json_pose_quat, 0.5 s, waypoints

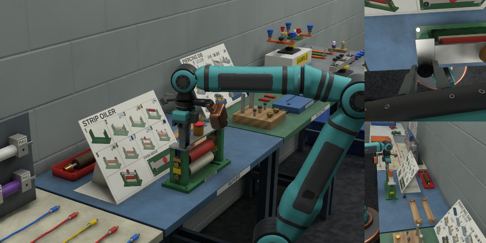R 373 46 994, 0 0 -100, -9 -100 0, 31. Base. Camera -169 1783 1724, 28 -90 -34, -95 -30 0
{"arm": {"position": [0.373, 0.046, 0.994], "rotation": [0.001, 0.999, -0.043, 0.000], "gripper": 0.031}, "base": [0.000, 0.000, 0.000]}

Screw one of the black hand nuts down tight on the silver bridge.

{"arm": {"position": [0.373, 0.046, 0.993], "rotation": [0.001, 0.854, -0.521, 0.000], "gripper": 0.000}, "base": [0.001, 0.001, 0.000]}
